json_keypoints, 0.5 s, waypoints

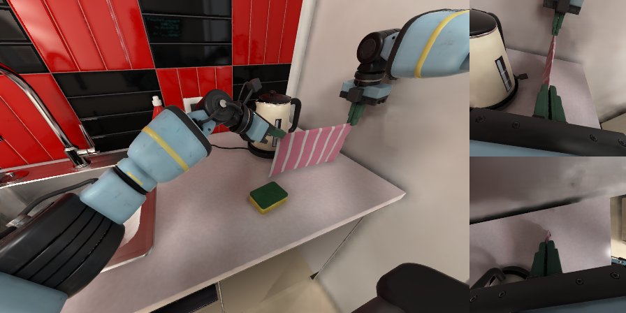R 549 -583 1037, -1 -13 -99, -100 -3 1, 2. L 555 -297 1040, -1 -90 -43, -100 2 -2, 2. Camera 221 -31 1247, 76 -29 -58, -35 -94 0
{"right": {"points": [549.5, -567.4, 1155.8, 559.8, -582.7, 1036.7, 537.7, -583.5, 1036.9]}, "left": {"points": [555.5, -188.4, 1091.6, 543.8, -296.5, 1039.6, 565.6, -296.8, 1039.9]}}

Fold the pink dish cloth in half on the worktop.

{"right": {"points": [513.8, -575.3, 1115.8, 523.6, -590.7, 996.7, 503.6, -591.6, 996.9]}, "left": {"points": [520.9, -202.8, 1073.1, 508.9, -304.5, 1009.7, 530.2, -304.8, 1009.8]}}
